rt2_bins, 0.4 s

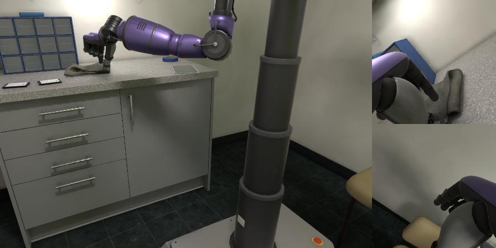R 661 77 1329, 0 0 -100, 100 0 0, 168, tips 26 -18 216, 37 182 218, 7 183 219, -22 184 213, -49 181 180. L -392 873 976, -7 47 -88, 13 -87 -47, 17, tips 27 -51 218, 27 -113 219, 11 -76 130, -17 -70 115, -37 -68 104. Camera -663 -636 1231, 43 82 -39, 89 -46 0

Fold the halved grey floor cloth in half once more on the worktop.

0 128 128 128 128 128 128 0 128 128 128 128 128 128 128 128 128 128 128 128 128 128 128 118 119 156 118 110 158 228 128 128 128 128 128 128 128 128 128 128 128 128 128 128 128
